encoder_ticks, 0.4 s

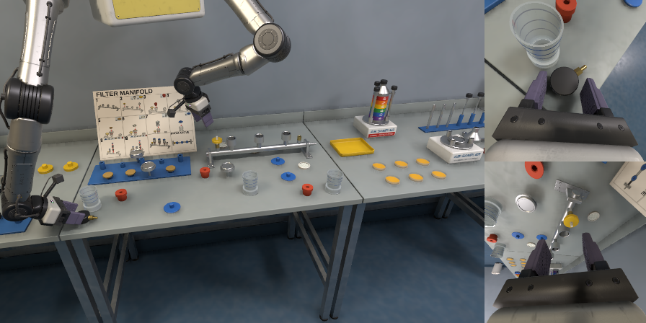R joints -57 10 -38 122 -43 -83 130, -34 -141 220, 2 -34 -94, 100 7 0, 53. L joints -35 24 6 47 99 -71 18, -66 380 37, 8 -76 -64, -99 -11 0, 57. Torso joints 685. Base. Camera -1057 407 732, 70 -49 -52, -59 -81 -1
1403,2167,1620,3431,1554,1104,3525,53,1646,2323,2117,2581,3172,1245,2248,57,685,0,0,2048

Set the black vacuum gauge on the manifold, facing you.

1404,2167,1620,3431,1555,1104,3525,53,1669,2306,2108,2552,3162,1257,2236,57,685,0,0,2048
